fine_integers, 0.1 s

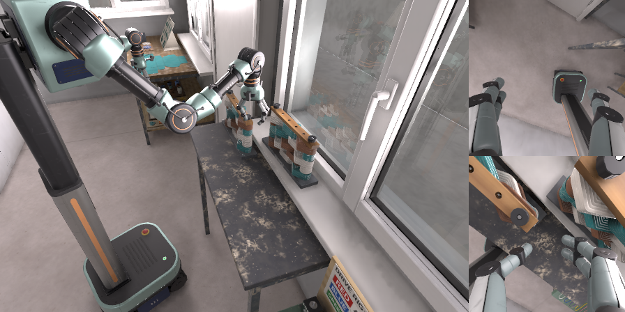R 554 -365 220, 7 -3 -100, 43 -90 5, 46, tips 0 -32 145, 12 31 147, -12 31 147. L 424 326 173, 0 0 -100, 0 -100 0, 126, tips 0 75 145, 12 -74 147, -12 -74 147. Base. Camera -112 -1030 782, 51 59 -62, 76 -65 0
55411,-36523,22001,30211,6823,899,4581,0,-3197,14539,1152,3119,14671,-1151,3070,14652,42390,32648,17304,31404,1,-6,12610,0,7514,14544,1152,-7407,14654,-1151,-7407,14654,0,0,0

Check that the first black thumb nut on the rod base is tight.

52756,-40210,21905,30221,6826,864,4628,0,-3274,14535,1151,3140,14670,-1151,3100,14644,42367,32654,17314,31402,-1,-4,12610,0,7515,14544,1152,-7410,14652,-1151,-7410,14652,-3,12,-2
